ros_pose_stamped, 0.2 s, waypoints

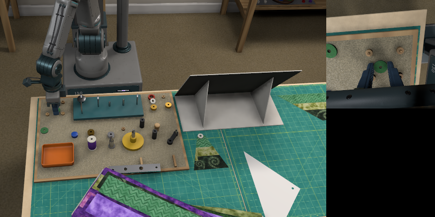R 364 -150 25, 0 0 -100, -100 0 0, 28. Base. Camera 1443 -17 1223, -65 18 -74, 16 98 9
pose: {position: {x: 0.3637, y: -0.1500, z: 0.0249}, orientation: {x: 0.708, y: -0.706, z: -0.001, w: 0.000}}
gripper: {position: 0.0280}
base: {forward: 0.0000, left: 0.0000, turn_left: 0.000}

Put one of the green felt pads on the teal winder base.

pose: {position: {x: 0.3704, y: -0.1314, z: 0.0642}, orientation: {x: 0.710, y: -0.704, z: 0.002, w: 0.000}}
gripper: {position: 0.0254}
base: {forward: -0.0001, left: 0.0000, turn_left: 0.000}
